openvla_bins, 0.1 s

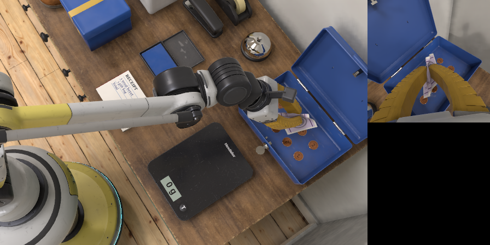R 266 -13 975, 69 25 68, -5 95 -30, 2. Camera 1022, 2 -30 -95

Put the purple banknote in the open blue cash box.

132 132 136 128 129 130 11
